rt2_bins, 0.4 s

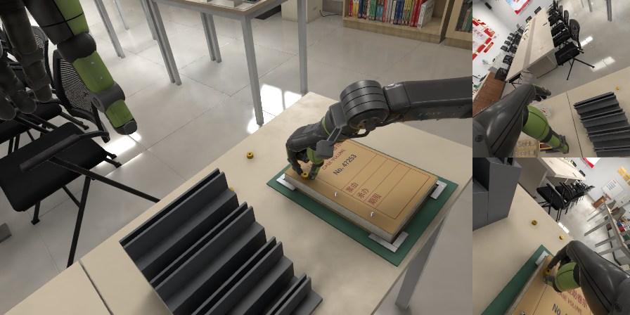R 484 -331 49, 0 -1 -100, 100 -9 0, 4, tips 15 34 125, 15 61 125, 7 45 69, -10 42 61, -22 41 56. L 515 29 450, 0 0 -100, -100 0 0, 96, tips 15 12 123, 21 -106 124, 4 -106 125, -13 -107 122, -28 -104 102. Camera 270 132 567, 49 -57 -66, -83 -53 -16

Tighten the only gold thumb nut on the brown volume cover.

0 128 128 128 128 128 128 229 121 120 129 132 136 129 128 128 128 128 128 128 128 128 128 128 128 128 128 128 128 0 128 128 128 128 128 128 128 128 128 128 128 128 128 128 128
